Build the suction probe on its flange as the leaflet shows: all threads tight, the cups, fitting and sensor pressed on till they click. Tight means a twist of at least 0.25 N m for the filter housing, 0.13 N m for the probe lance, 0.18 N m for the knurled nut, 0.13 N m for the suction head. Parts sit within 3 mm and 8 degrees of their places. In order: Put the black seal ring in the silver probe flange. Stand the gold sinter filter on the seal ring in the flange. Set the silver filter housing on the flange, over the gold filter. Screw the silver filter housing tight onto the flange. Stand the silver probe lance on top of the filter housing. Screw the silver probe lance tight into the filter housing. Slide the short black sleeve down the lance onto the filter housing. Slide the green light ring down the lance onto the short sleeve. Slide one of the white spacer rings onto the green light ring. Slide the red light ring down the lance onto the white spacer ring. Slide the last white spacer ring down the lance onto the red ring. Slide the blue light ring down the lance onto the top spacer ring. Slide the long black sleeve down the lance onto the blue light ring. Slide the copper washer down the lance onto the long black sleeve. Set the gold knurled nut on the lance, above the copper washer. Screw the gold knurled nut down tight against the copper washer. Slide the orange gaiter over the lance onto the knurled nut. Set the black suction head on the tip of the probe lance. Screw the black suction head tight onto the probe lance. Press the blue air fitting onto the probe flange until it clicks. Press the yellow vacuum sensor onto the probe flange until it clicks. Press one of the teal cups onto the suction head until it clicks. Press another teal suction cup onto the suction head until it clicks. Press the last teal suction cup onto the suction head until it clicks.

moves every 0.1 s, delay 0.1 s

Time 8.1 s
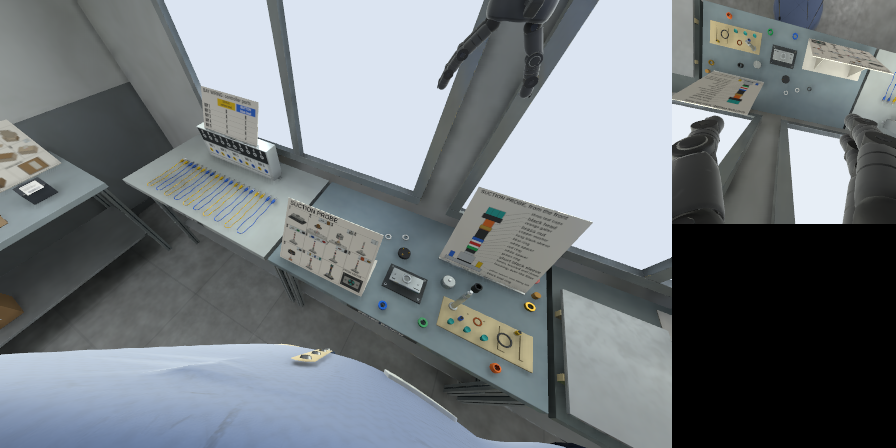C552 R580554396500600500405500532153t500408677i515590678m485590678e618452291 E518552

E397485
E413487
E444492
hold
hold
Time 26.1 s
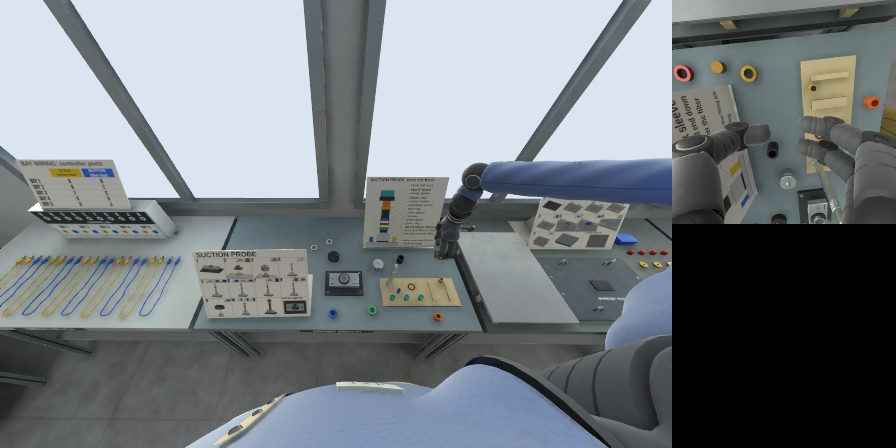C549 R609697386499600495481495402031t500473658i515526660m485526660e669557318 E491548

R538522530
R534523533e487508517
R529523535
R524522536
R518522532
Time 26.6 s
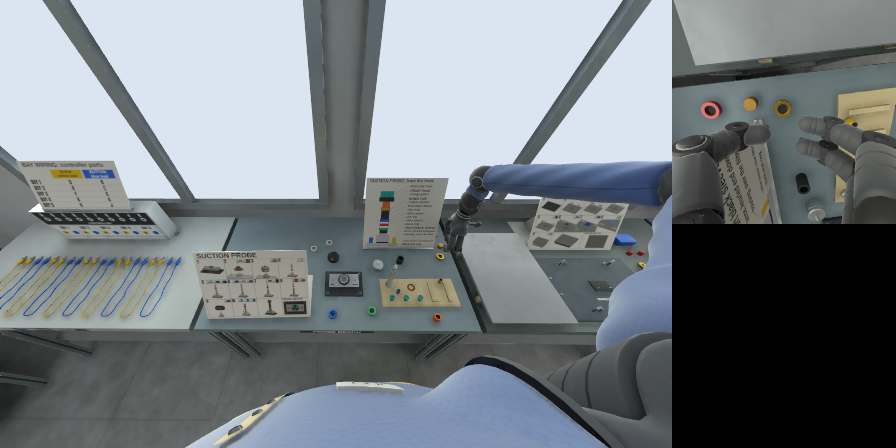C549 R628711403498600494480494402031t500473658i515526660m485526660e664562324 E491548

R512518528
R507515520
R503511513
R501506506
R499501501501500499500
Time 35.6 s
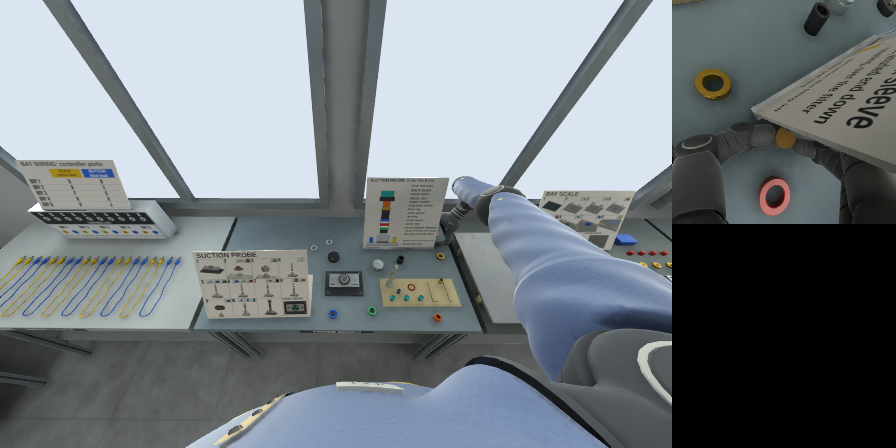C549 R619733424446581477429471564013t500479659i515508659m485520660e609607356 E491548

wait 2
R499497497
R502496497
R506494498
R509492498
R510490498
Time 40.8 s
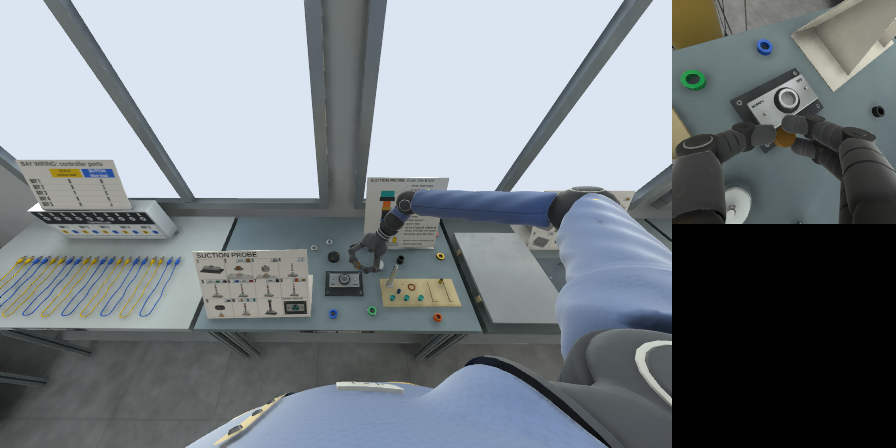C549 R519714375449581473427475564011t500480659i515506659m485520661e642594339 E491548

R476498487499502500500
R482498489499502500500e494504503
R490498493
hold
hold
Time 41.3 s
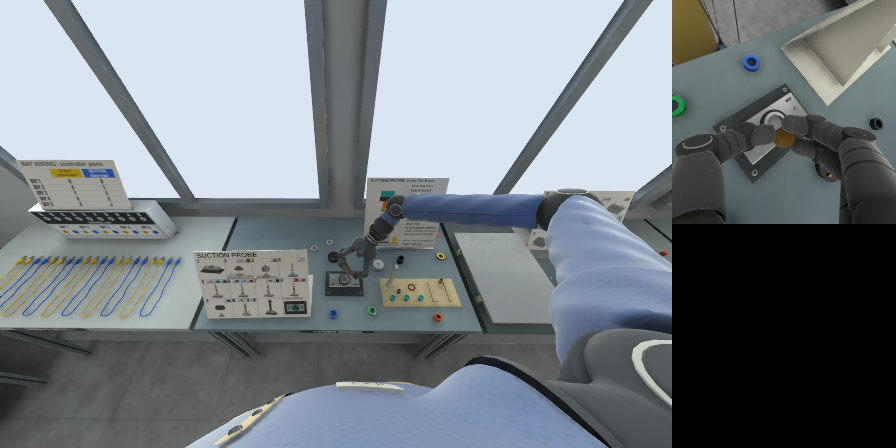C549 R510714370448581473429477566011t500479659i515506659m485520661e638597342 E491548

hold
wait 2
R499499499
R500500500
hold
hold
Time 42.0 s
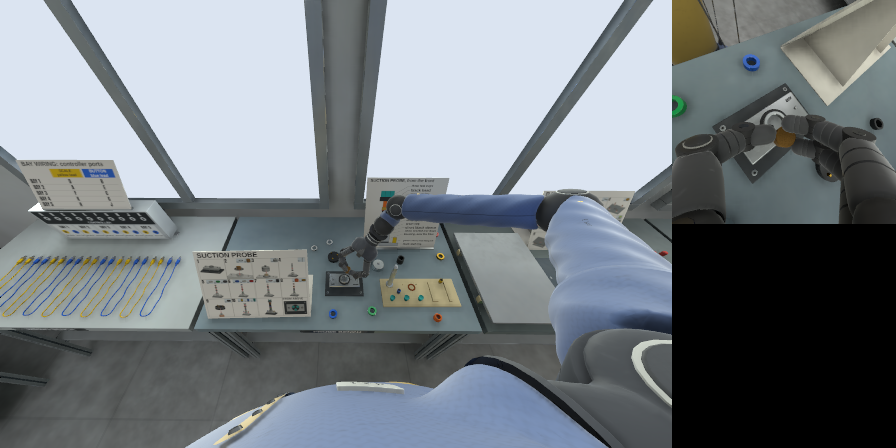C549 R510714370448581473429476566011t500479659i515506659m485520661e638597341 E491548

hold
R497501496
R495504493499500500500
R493506489
R493506489
R493505490500500501500
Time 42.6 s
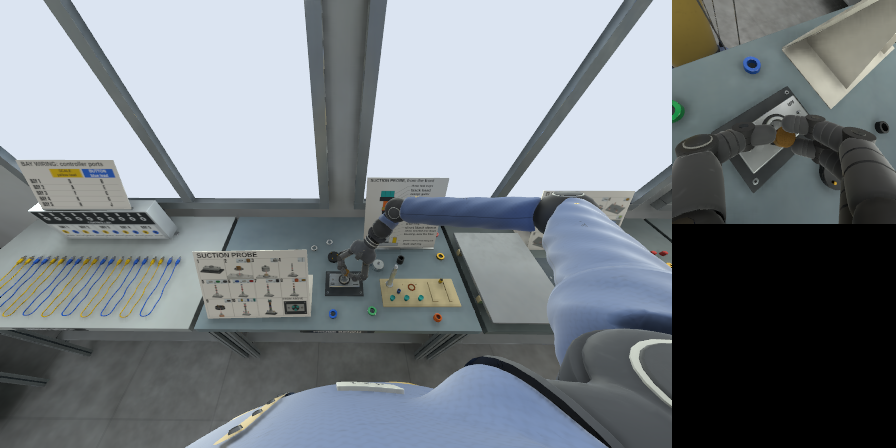C549 R508716368448581472429477566011t500479659i515506659m485520661e637599341 E491548

R495504492
R497504495499500500500
R499505497
R499504499
R500504499
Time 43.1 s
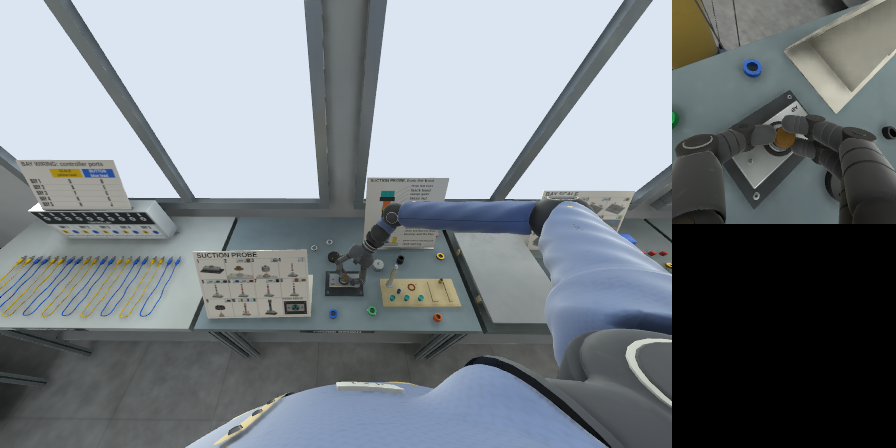C549 R507720365448580471429477567011t500479659i515506659m485520661e636602341 E491548

R499505500
R500506499
R500504499
R500502499
Rt500504498
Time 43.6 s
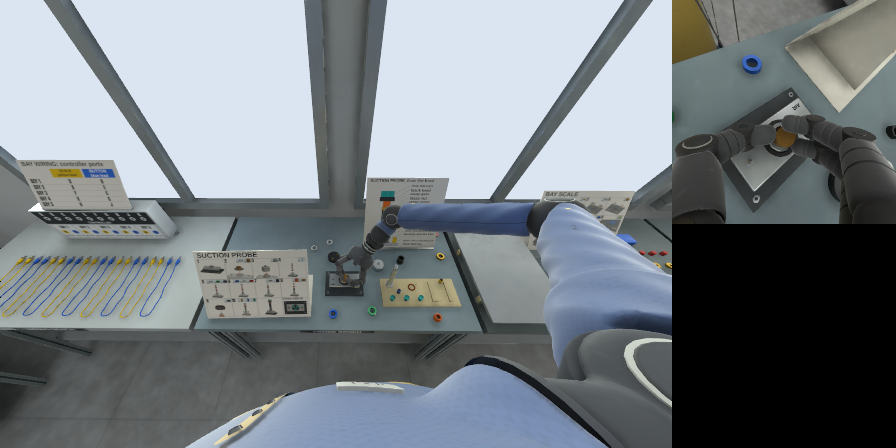C549 R507722365447580471429477566012t500479659i515506659m485520660e635603341 E491548

Ri500499500m500494498
Rt500505498
Rm500493498
R499499499500500500500t500506497i500498499
Rm500493497
Ri500499499
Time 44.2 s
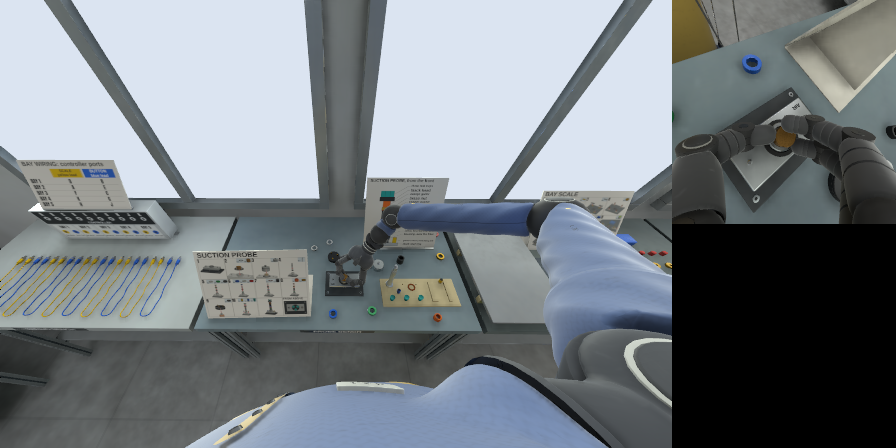C549 R507722366448580472429477566011t500479659i515506659m485520661e635603341 E491548

hold
R499498499
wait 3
R499499499
R500501499500501500500t500503499m500497499
R500502499500503500500t500499500m500500501
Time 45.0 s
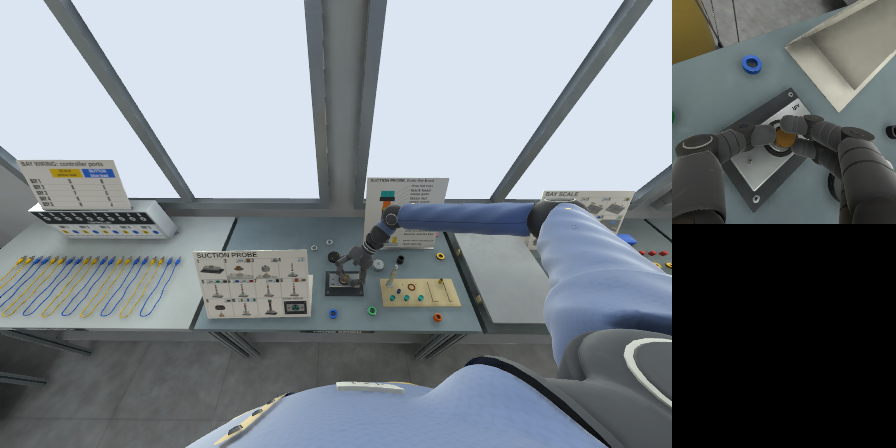C549 R507722365447580471429477567011t500479659i515505658m485520660e635603341 E491548

R500502499500504500500t500498500i500502500m500502500
R500501498500503500500t500497500i500504500m500503500
R500495498500502500500t500495500i500505500m500504499
R501487499501501499500t500497501i500503500m500501500
R508484505502500496500t500491501i500516501m500508500
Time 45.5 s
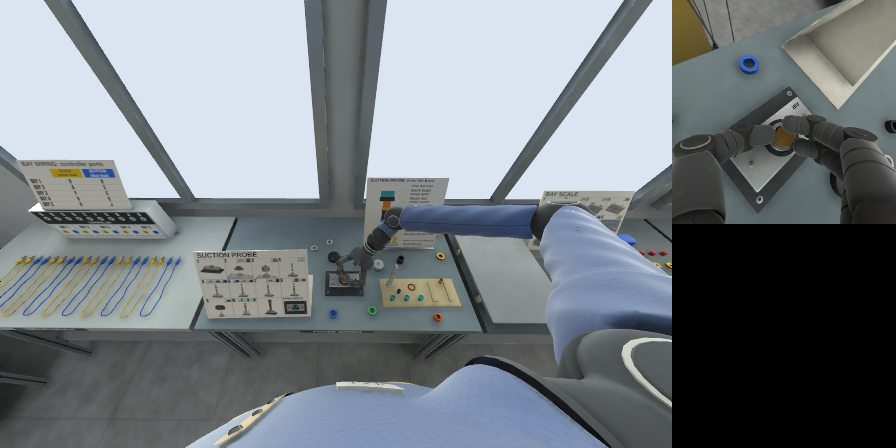C549 R507721365446580474432477570016t500477658i515508658m485523660e637604339 E491548

R518485511504499492500t500486503i500524503m500516507
R529488518506498487500t500485506i500527508m500517510
R535489523508498484500t500491505m500510506e499474512
R540490525509498481500i500510505m500503500
R542491525510497480500i500504502
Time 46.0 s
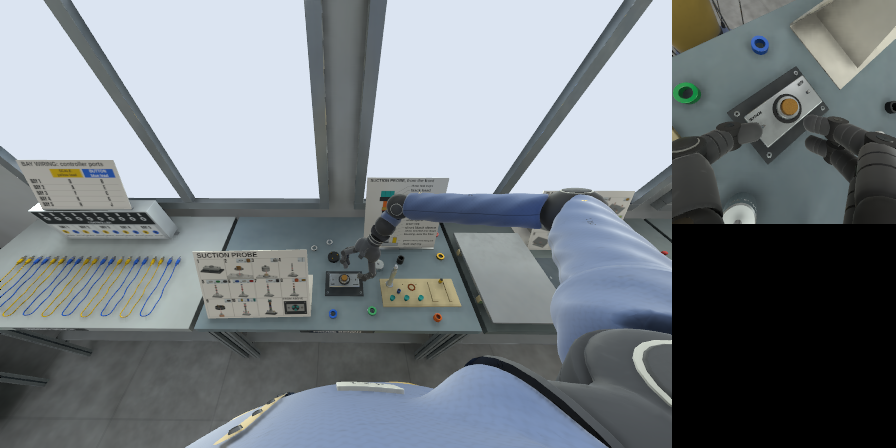C549 R518715373460590481428483567054t500461664i515535665m485540669e639595342 E491548

R542493524510497480500
R541496521510498481500
R537500515509498483500e493487510
R531503510508498486500t500499500
R523505506505499490500
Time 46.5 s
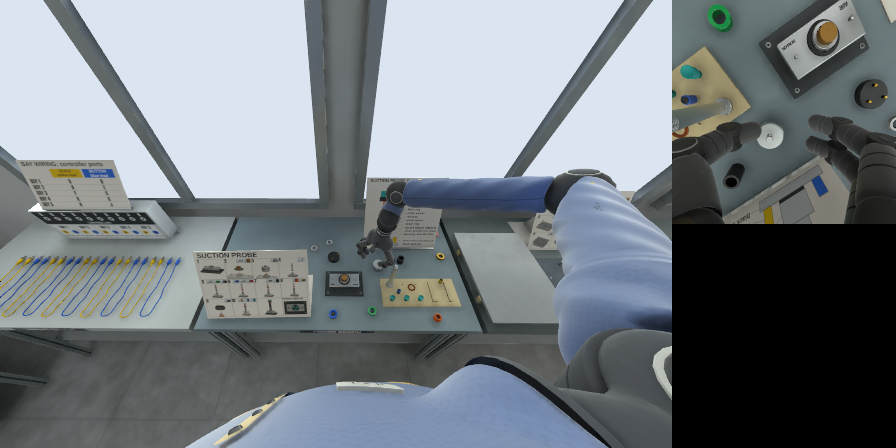C549 R541713385491599495422496562056t500461665i515539667m485539666e638585346 E491548

R516506503
R508505500
hold
R499499499501500499500
hold
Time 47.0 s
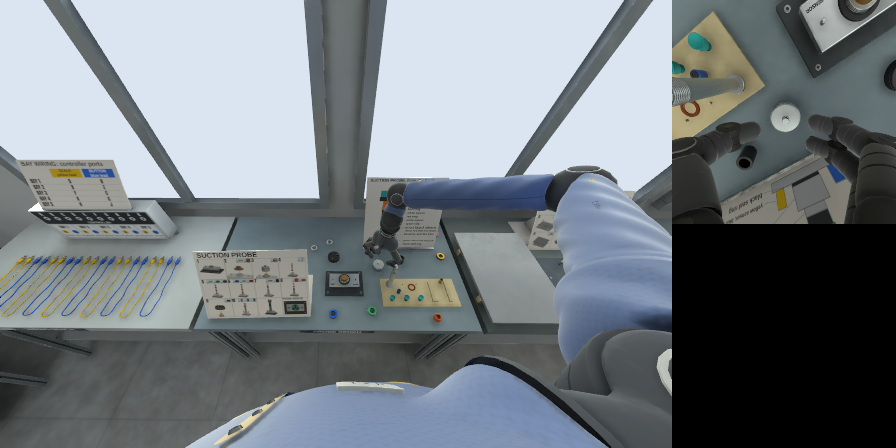C549 R549716387499600499421500562057t500460665i515539667m485539666e638585346 E491548

hold
hold
R499506500
R499515501
R498524501
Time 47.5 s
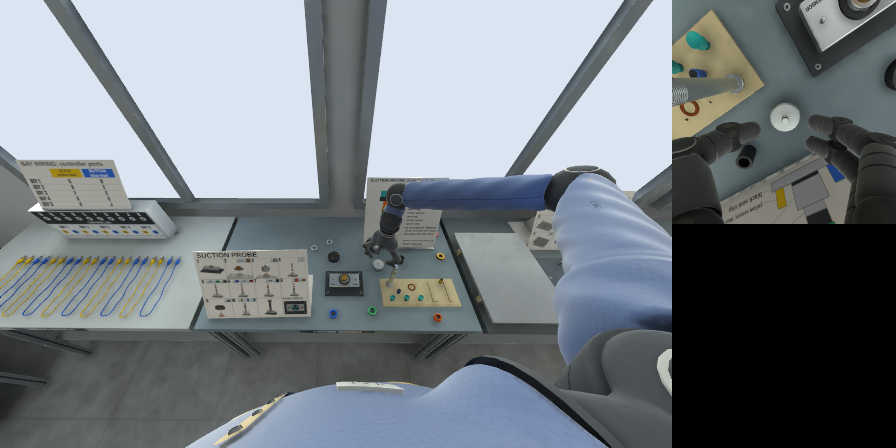C549 R549718387500600500421500562057t500460665i515539667m485539666e637586347 E491548

R498527500
R499526499e492513501
R499522499t500502498i500496494m500495494
R499516498t500505494
R499511498t500505494i500496495m500495495
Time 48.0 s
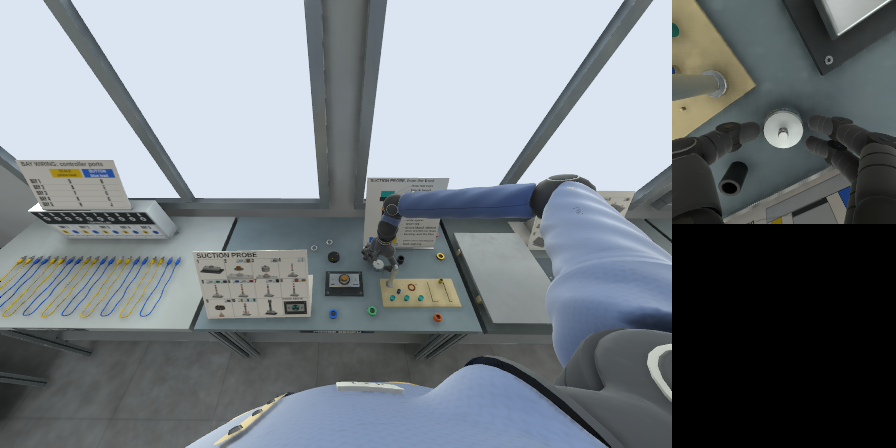C549 R548730388500600500421500562055t500460665i515538666m485538665e633592347 E491548

R499503499i500496498m500496498
R499500499t500497503i500496499m500496499
Rt500496505m500499500
Rt500501503i500501500m500499499
Rt500506499i500499499m500497498
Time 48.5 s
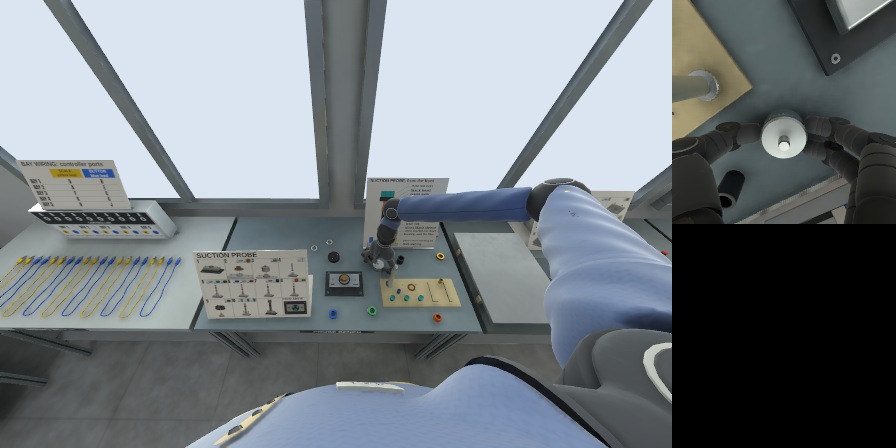C549 R548734387500600500421500562048t500461662i515532661m485532660e633594347 E491548

Rt500511494i500494497m500492497
Rt500509494
Ri500494498
R499497499
R499491499t500506497
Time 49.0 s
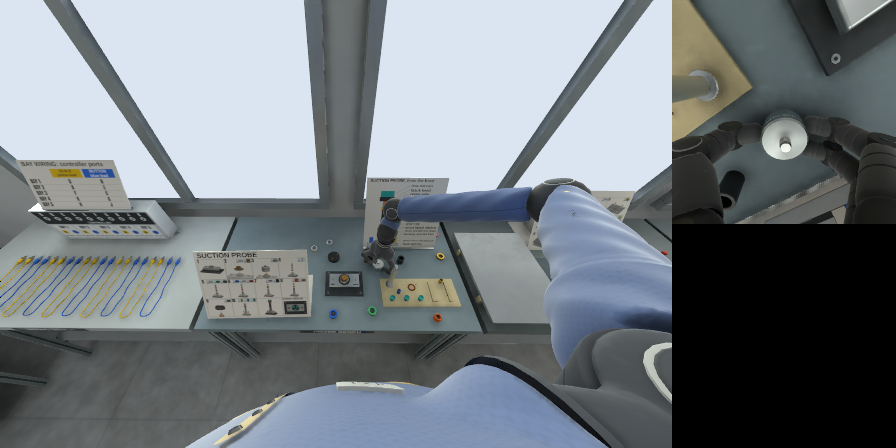C549 R548734387500600500421500562044t500465660i515531659m485531659e633594347 E491548

R498485498500498499500
R493481495500487499500
R486481491500475500500
R481483489500466500500e491488511
R480486488500462500500e487488513
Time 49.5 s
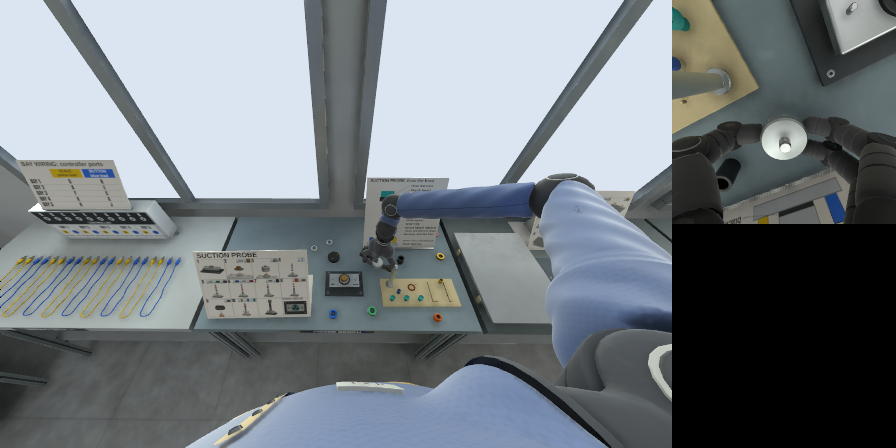C549 R545727386500600500411500546044t500464660i515531659m485530659e633590348 E491548

R479486489500460500500e486488513
R480487489500461500500
R480488488500460499500
R480487488500460499500
R480487488500460500500e485489512
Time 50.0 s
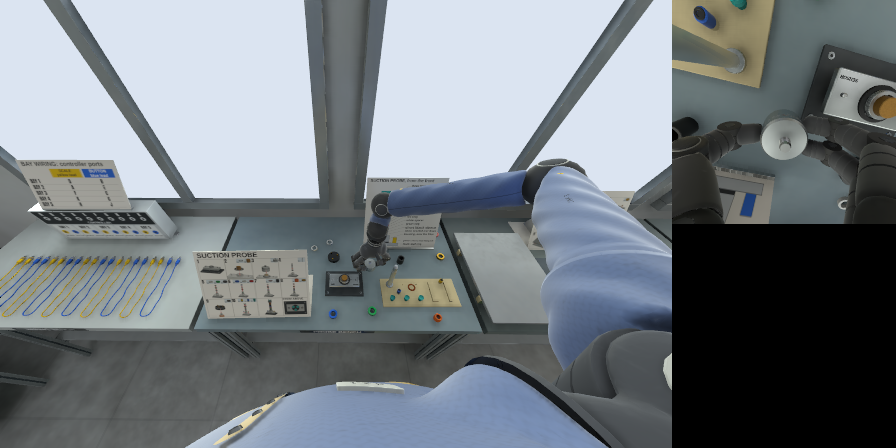C549 R535721380500600500403500477044t500464660i515531659m485530659e627584355 E491548

R479488489500461500500e485488512
R479487489500461500500e483489512
R479487488500460500500e484489511
R480488488500460500500e483489511
R479488488500460500500
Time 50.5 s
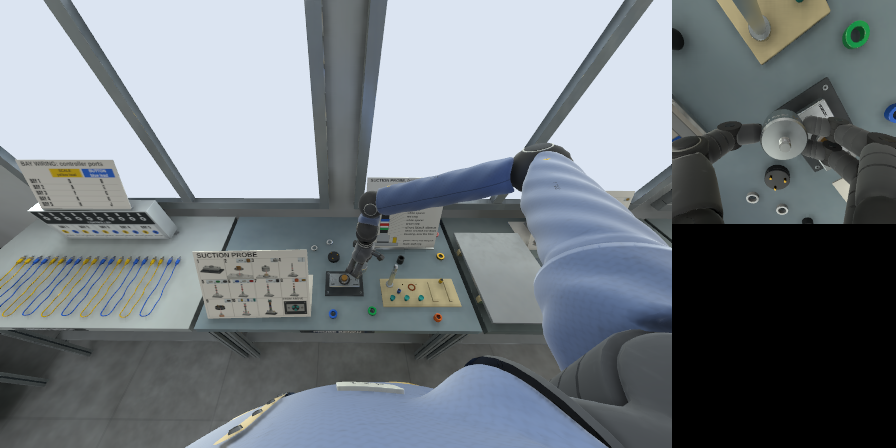C549 R525715375500600500443500418044t500464660i515531659m485530659e618578361 E491548

R478489488500461499500t500506499m500493498
R479490487500461499500
R478491488499461500500e478490511
R479494488499463500500
R481499489500473500500
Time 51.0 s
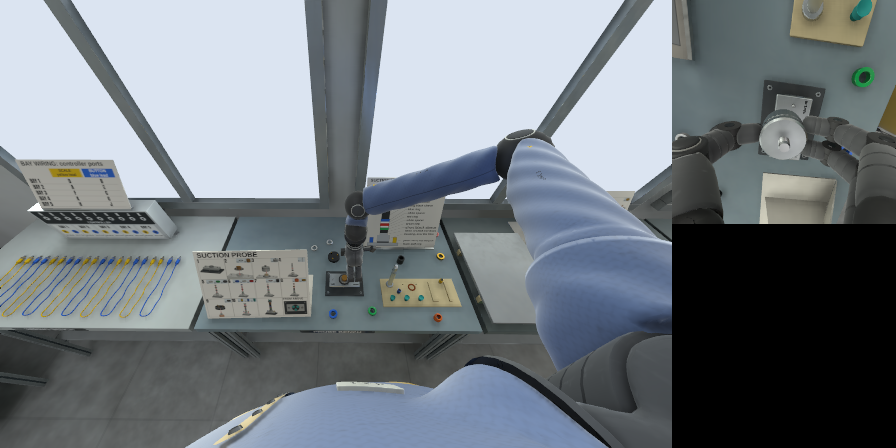C549 R514711369500600500513500401044t500464661i515530659m485529659e608573367 E491548

R485502491500485500500
R493502495500494500500
hold
hold
hold
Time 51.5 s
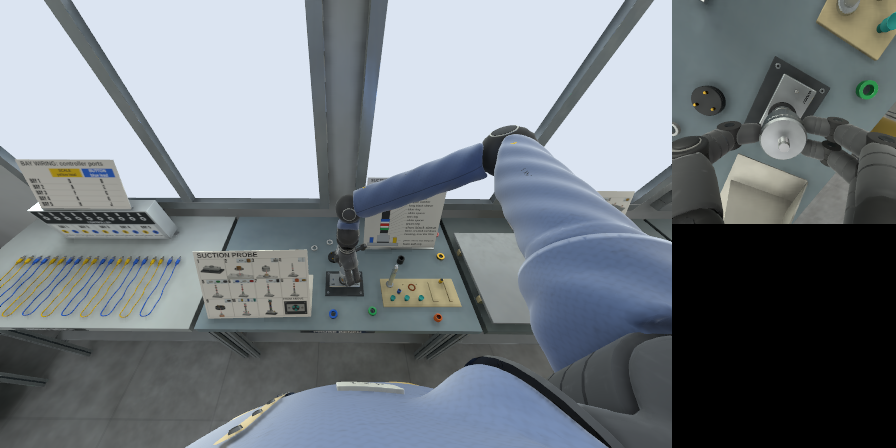C549 R508711366500600500539500408044t500464661i515530659m485529659e602572370 E491548

hold
R498507499499500500500
R498516500497500500500
R498521500497500500500
R499520499
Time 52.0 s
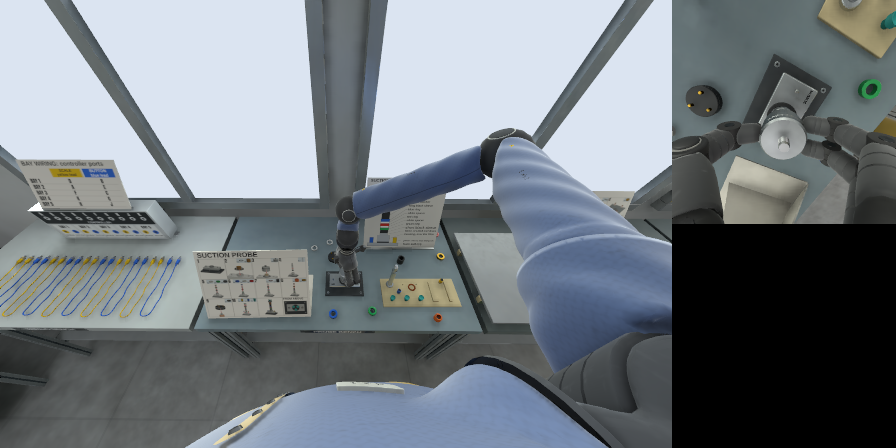C549 R508715366500600498539498408044t500464661i515530659m485529659e601575370 E491548

R499515499
R499509499
R500504498500500500500
R500501499
hold
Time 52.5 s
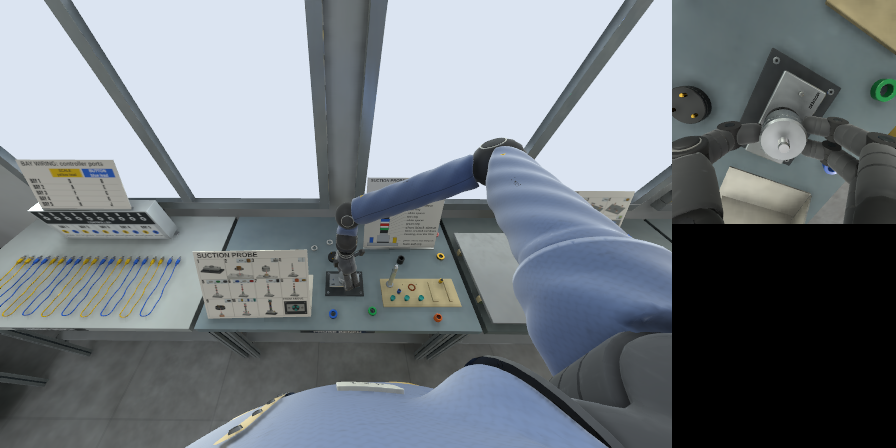C549 R508722366500600496539497408044t500464660i515530659m485529659e599580369 E491548

hold
R500500499500520499500e504504498
R500500499501540499500
R500501499501549499500
R500501499501551498500e508516493
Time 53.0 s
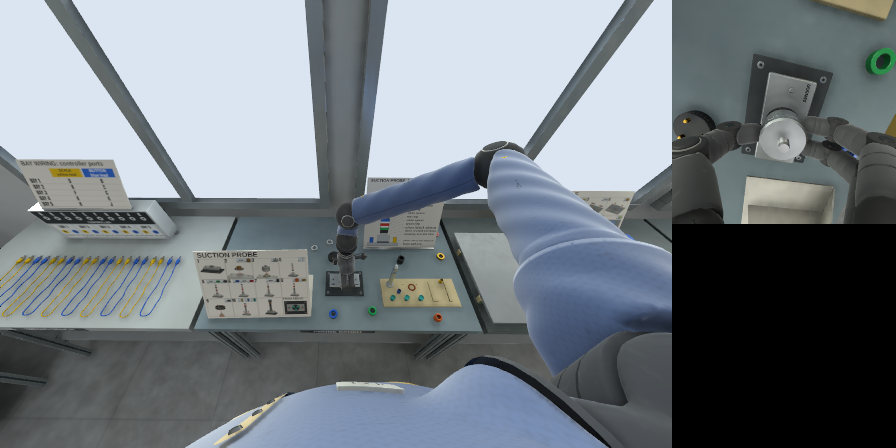C549 R508722366500600497504497400044t500464660i515530659m485529659e601582369 E491548

R500501499501550498500
R500501499501550499500
R501500499501550499500e508514493
R501501499501550499500
R501501499501549499500
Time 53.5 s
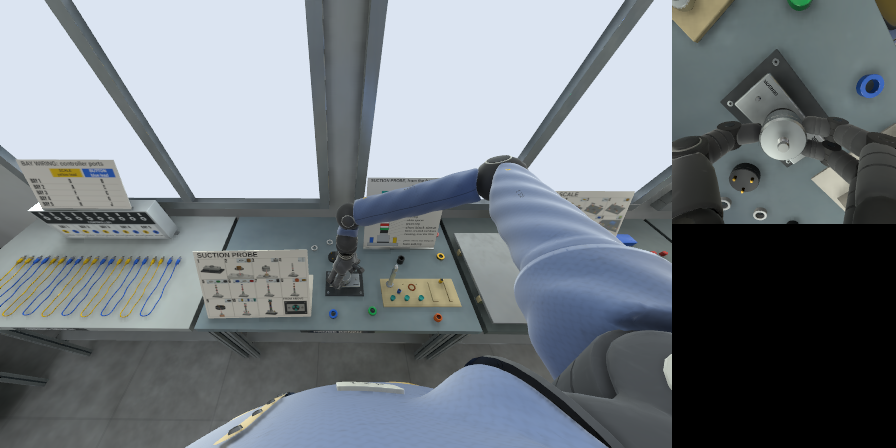C549 R508722366500600499424499435044t500464661i515530659m485529659e604589365 E491548

R501500499501550499500e506514493
R501500499501551499500
R501500499500550500500
R501499499500550500500e506511493
R501498499500550499500
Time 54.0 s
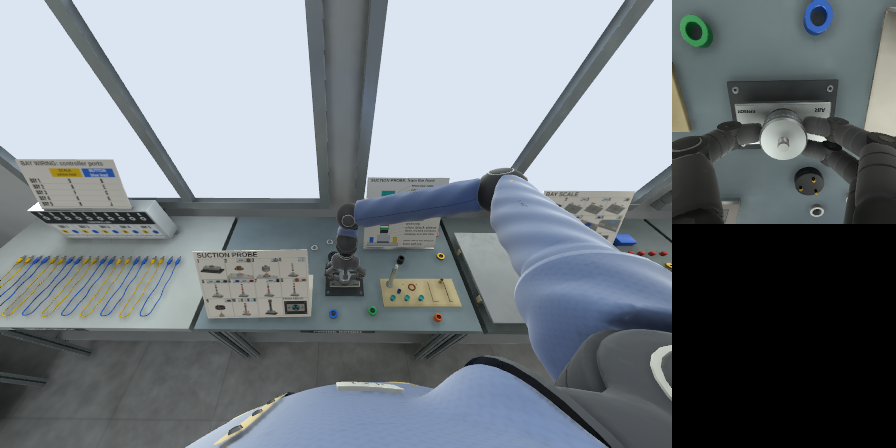C549 R508722367500600500402500519044t500464661i515530659m485530659e607596361 E491548

R500498498500550499500i500496498m500493497
R500498498500550500500
R500498498500550500500e505511493
R500497498500550500500
R500496498500548500500e504507495
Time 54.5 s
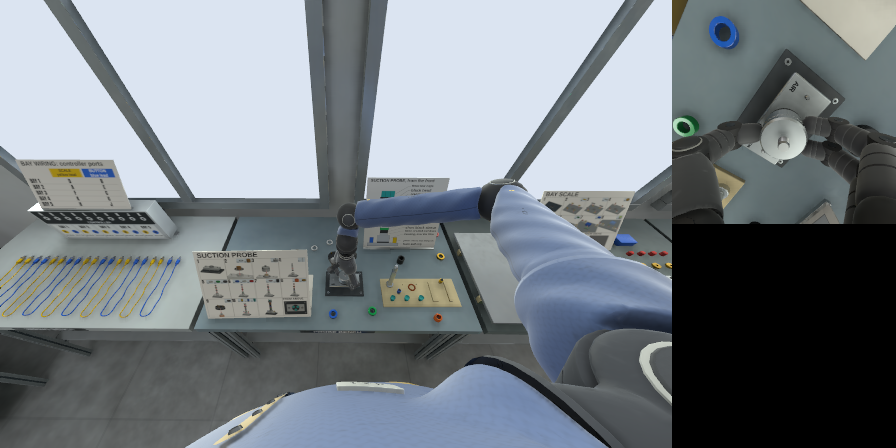C549 R508722366500600500462500593044t500464661i515530659m485530659e609603358 E491548

R500497498500534500500
R499497499500515500500
hold
hold
R499498498500501500500t500505498i500496499m500494498
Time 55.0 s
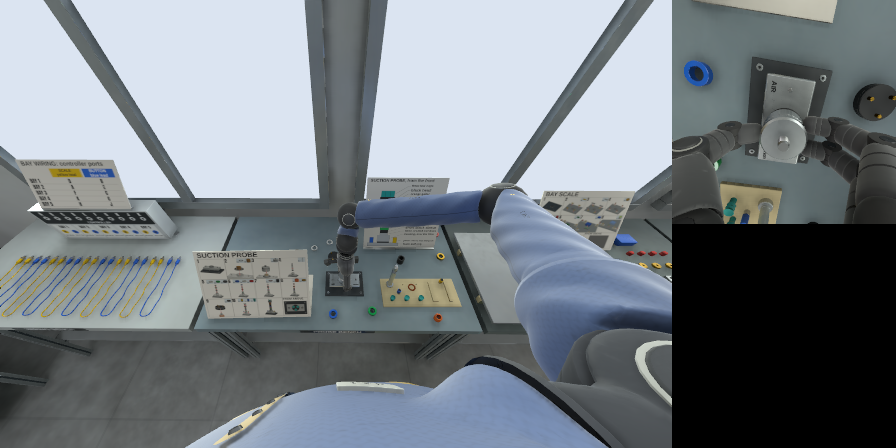C549 R508722366500600500492500600044t500464661i515531659m485530659e609605357 E491548

R499499498500502500500t500502499i500498499m500497499
R500499499500503500500t500499501i500501500m500501500
R500499498500500500500t500499502i500502500m500502500
R499499498500482500500t500497505i500503502m500503501
R499499499500462500500t500496507i500504504m500504503
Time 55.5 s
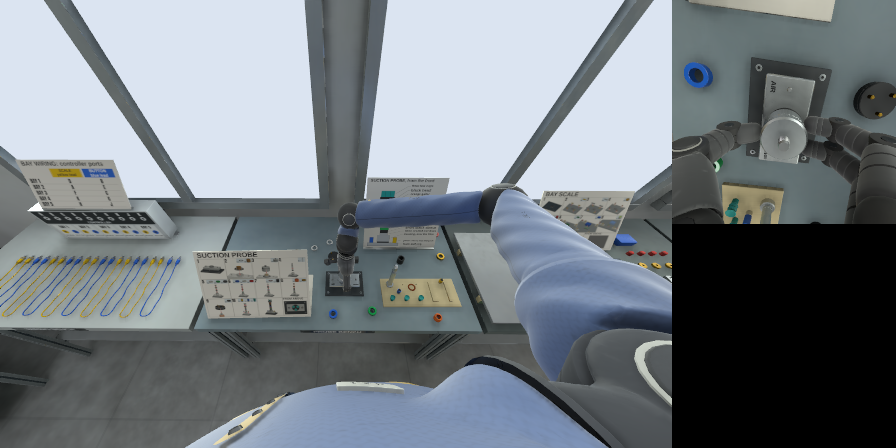C549 R508722366500600499492501600047t500463662i515532659m485532659e610605357 E491548

R499499499501451500500t500498504i500503505e497489506
R499499499501449500500t500501500i500504505m500505506
R499499499500449500500t500499498i500503504m500504505
R500498499500449499500t500500497m500503504e498488506
R500498499501450500500
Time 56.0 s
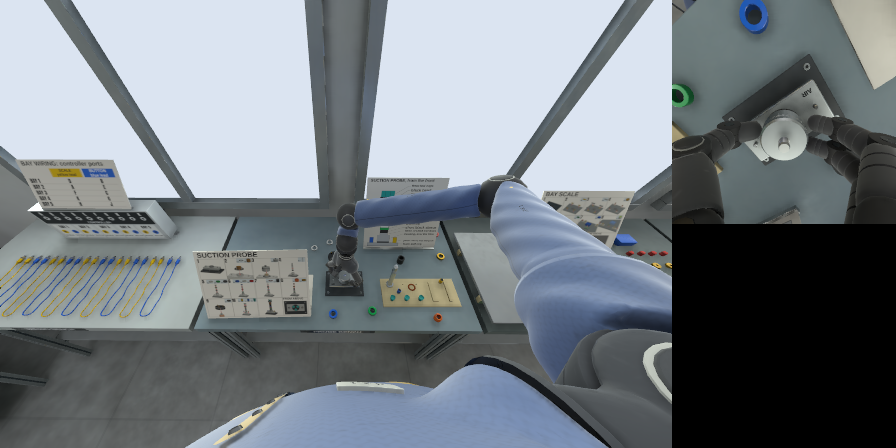C549 R508722366500600500413501549057t500460666i515539666m485538666e608599360 E491548

R499498499501449500500e497487506
R500499499500449500500t500500501
R499499499500449500500t500500501e496487506
R500499498500449500500
R499498499500449500500e494485507
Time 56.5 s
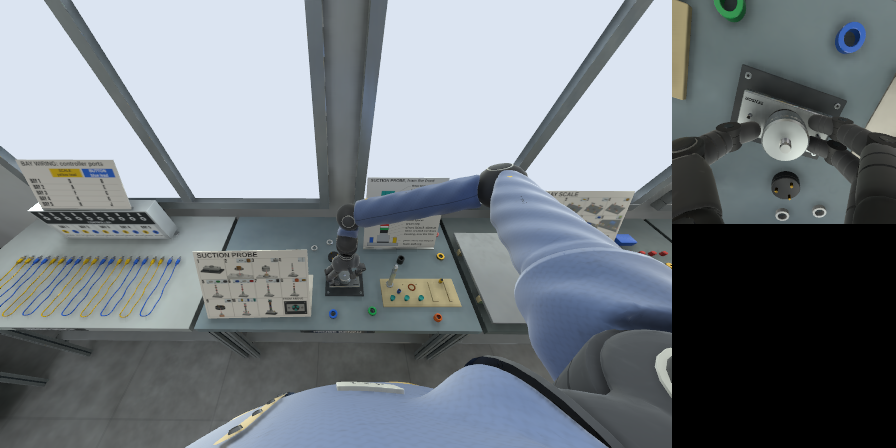C549 R508722366500600500405500467057t500460666i515539666m485539666e606594363 E491548

R499498499501449500500
R499499499501449500500
R500499499500449500500e495488505
R499498499500450500500
R500498499500449500500e494485506
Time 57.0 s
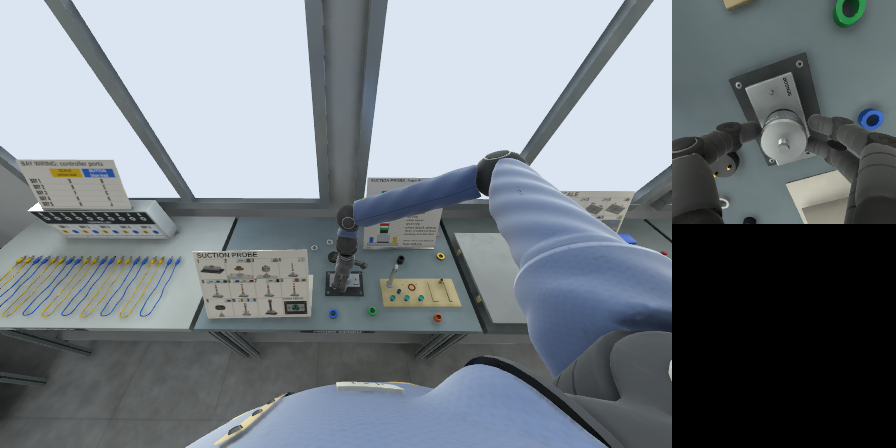C549 R508722366500600500470500405056t500460666i515539666m485539666e603587366 E491548

R500499498500450500500
R499498499501450500500e493484506
R499499498501449500500
R499498499500449500500
R500499499500449500500e491484506
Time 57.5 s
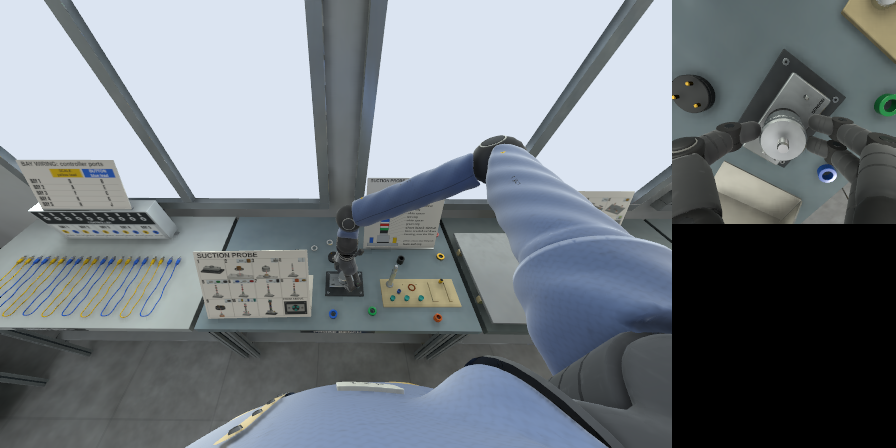C549 R508723366500600500558501419056t500460666i515539666m485539666e599579370 E491548

R499498500500449500500
R500498499500449500500
R500498499500450500500
R500499498500450500500e490485505
R499499499500449500500
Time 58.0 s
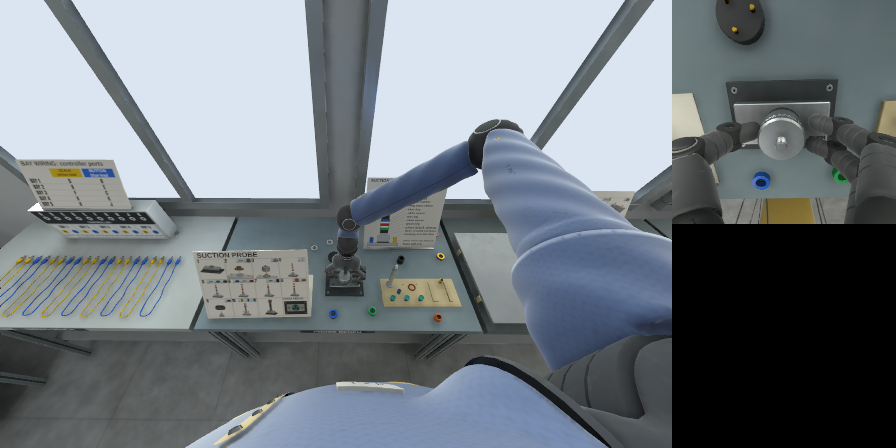C549 R508722366500600500600500498056t500460666i515539666m485539666e594570373 E491548

R499499499500449500500e486482506
R499498499501449500500t500503496i500495494m500495494
R499498499500450500500t500505493
R500498499500451500500
R500499499500464500500i500496498m500496498
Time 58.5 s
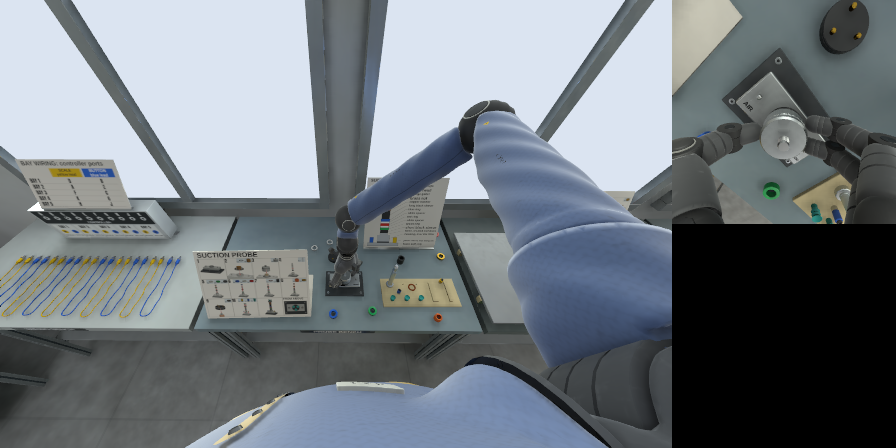C549 R508722366500600500562500579048t500463661i515534661m485534661e586561376 E491548

R500499500500483500500t500497504m500496499e503499500
R500499499i500495500m500495500e511510497
R500499499500503500500i500500499m500495500e513514496
R499499499500520500500t500500501i500499500m500500501
R499499498500539500500t500505496i500498499m500499499
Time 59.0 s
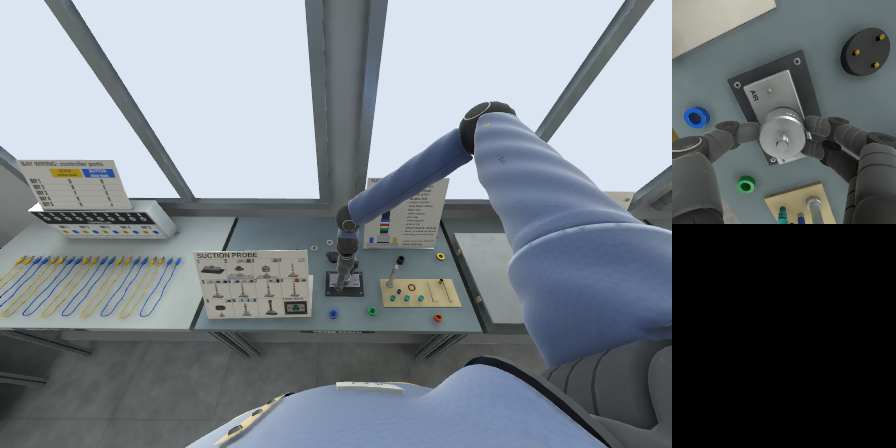C549 R508722367500600499545501589047t500461664i515531660m485529660e586561376 E491548

R498498498500549500500t500508495i500496499m500497499
R499499499500551500500t500509495i500494498m500495498
R499499499500552500500e512517494
R499499499500552500500t500507496i500494498m500495498
R499499499500551500500
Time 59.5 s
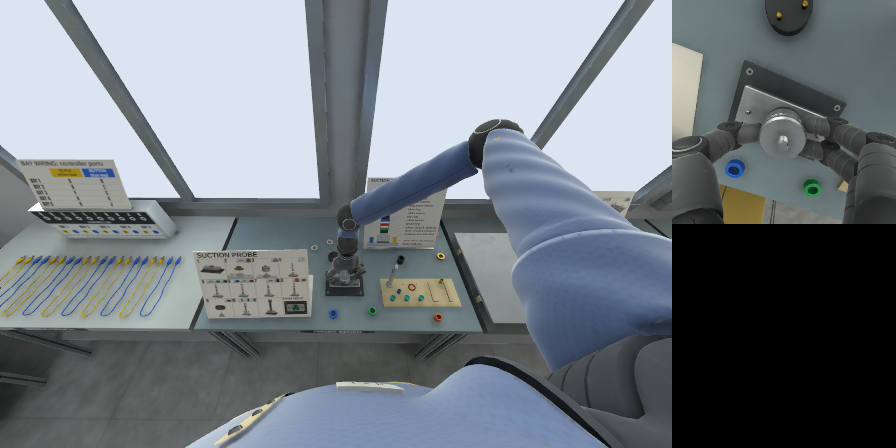C549 R508722366499600500598501521043t500464661i515530660m485528660e594570373 E491548

R499498500500552500500
R499498500500552500500
R499498500500552500500e510516493
R500498500500552500500
R500498500500551500500
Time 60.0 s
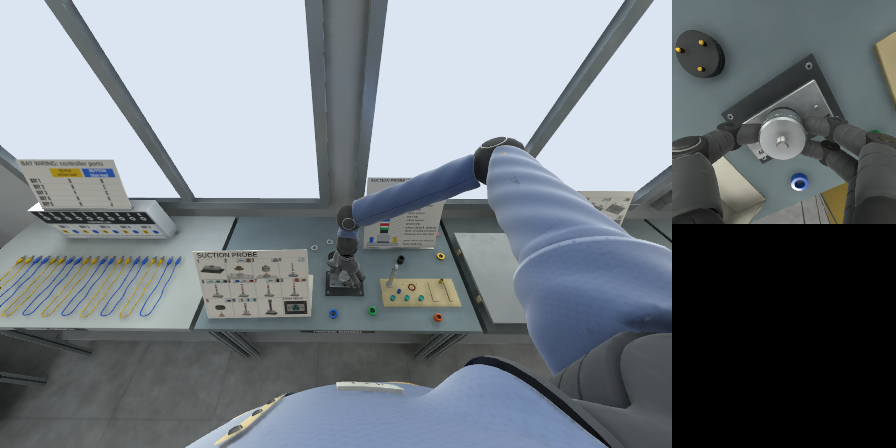C549 R508723366500600500574500432043t500464660i515530660m485528660e600579369 E491548

R500498500500550500500e507513494
R500498500500550500500
R500498500500549500500
R501498500500549500500
R501498500500547500500e506509495
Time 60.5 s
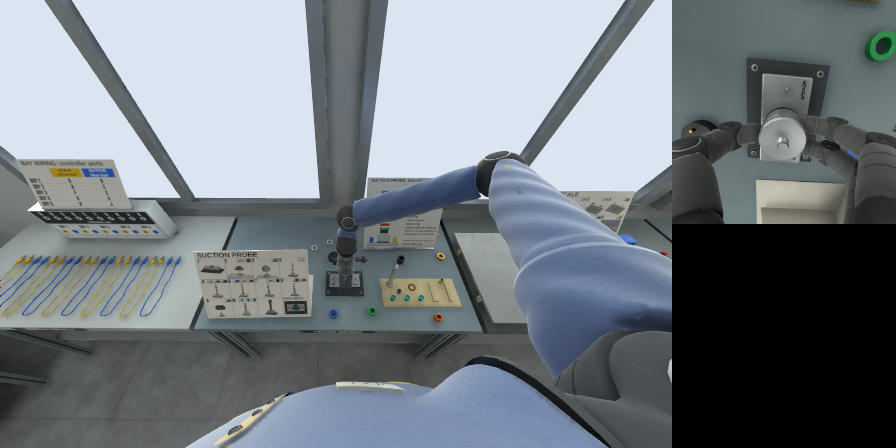C549 R508723366500600500492500400043t500464660i515530660m485528660e603587366 E491548

R501498499500546500500e502502498
R501498499500547499500
R501498499500548499500
R501498499500549500500e507513493
R501498498500550500500t500506498i500493497
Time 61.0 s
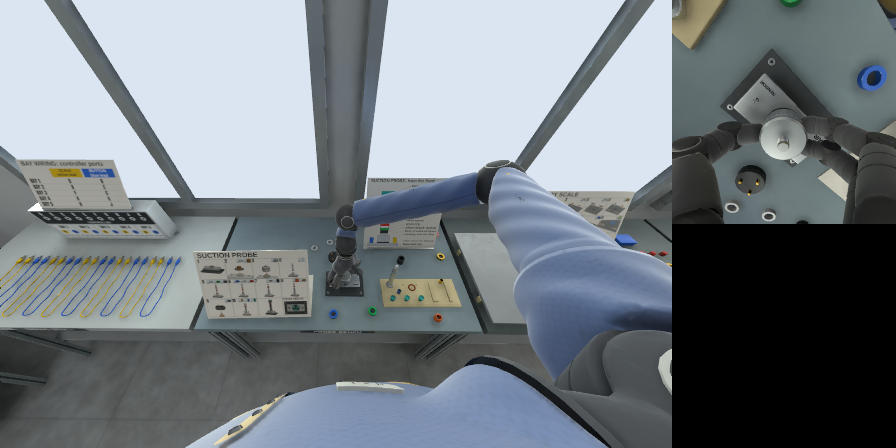C549 R508723366500600500419500442043t500465660i515530660m485529660e605592364 E491548

R501498498500550500500e506510494
R501498498500550500500
R500498498500549500500
R500498498500549500500m500494497
R500498498500549500500e504510494
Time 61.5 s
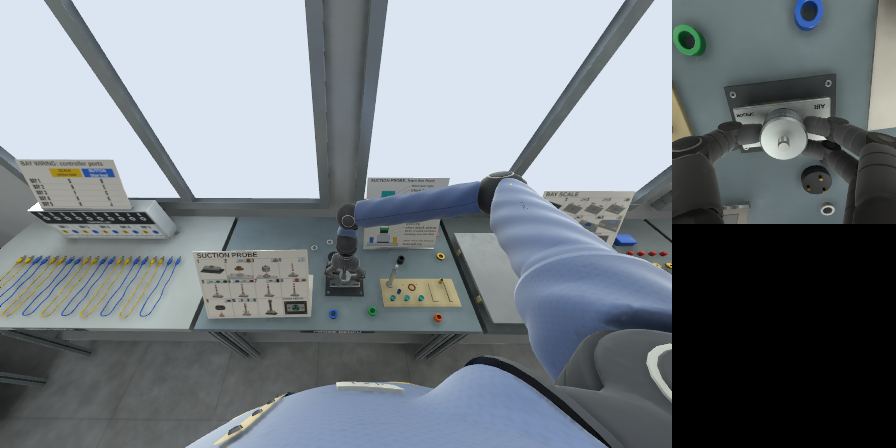C549 R508723367500600500404500528042t500465660i515530660m485529660e608598360 E491548

R500498498500549500500
R499498498500549500500
R499498498500549500500e504510494
R499498498500550500500
R499498498500547500500
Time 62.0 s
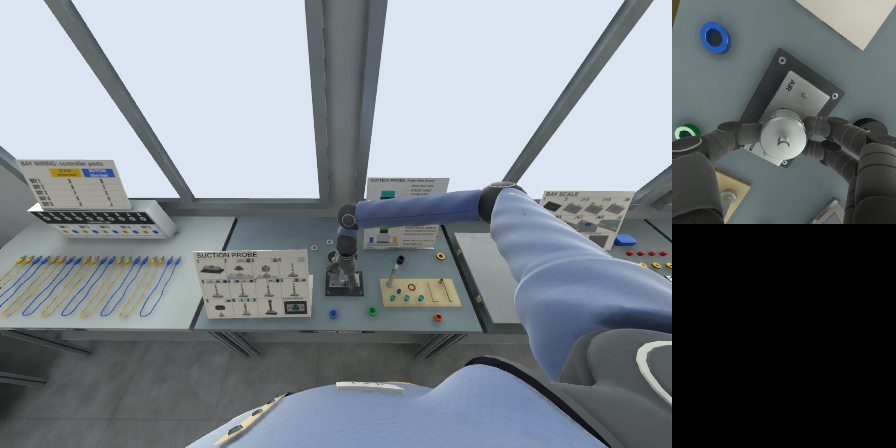C549 R508723367500600500462500593042t500465660i515530660m485529659e609604357 E491548

R499498498500532500500
hold
R498498498500502500500
hold
Rt500504499i500494498m500495498
R499498498500501500500t500502499i500498499m500498499e500494503
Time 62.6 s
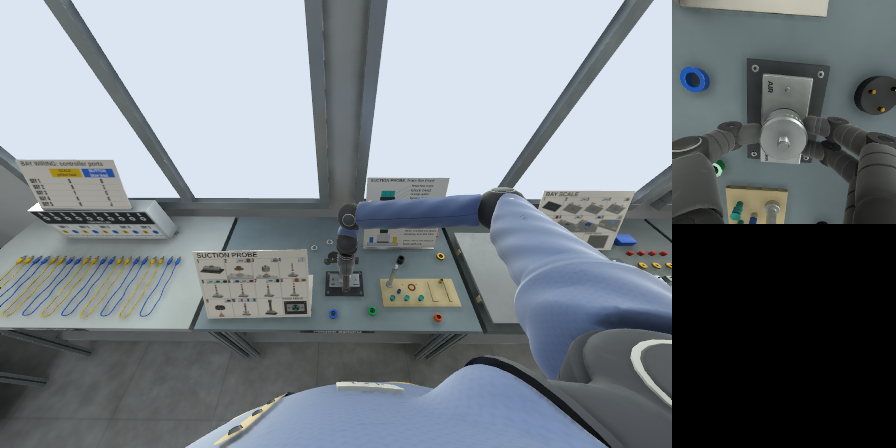C549 R508723366500600500500500600042t500465660i515530659m485529659e610608355 E491548

R499498498500502500500t500500501i500501500m500501500e499490505
R498498498500503500500t500498503i500502500m500502500e499489505
R499498499500501500500t500497506i500503500m500503500e499489505
R499498499500484500500t500495508i500504503m500504501e499490505
R499499498500464500500i500506507m500508508
